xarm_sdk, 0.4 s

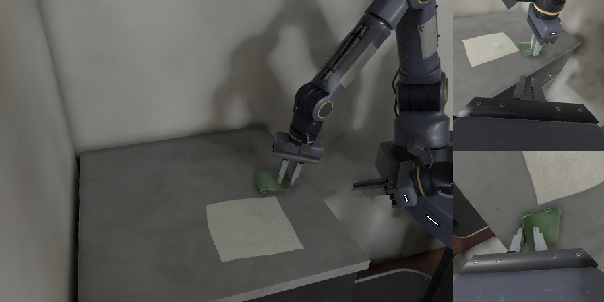R 473 -138 901, 19 -6 -98, 93 -32 20, 20. L 354 -6 941, 66 -58 -47, -66 -75 0, 13. Camera 855 583 1506, -25 -80 -55, -96 29 1
right.set_servo_cartesian([473.3, -137.9, 900.8, 168.6, -0.2, 70.8])
right.set_gripper_position(155)
left.set_servo_cartesian([353.9, -6.1, 940.7, -179.9, -61.7, -41.6])
left.set_gripper_position(98)

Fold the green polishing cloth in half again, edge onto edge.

right.set_servo_cartesian([479.0, -139.8, 898.9, 168.2, 0.0, 70.8])
right.set_gripper_position(58)
left.set_servo_cartesian([354.7, -6.4, 940.5, -179.9, -61.7, -41.6])
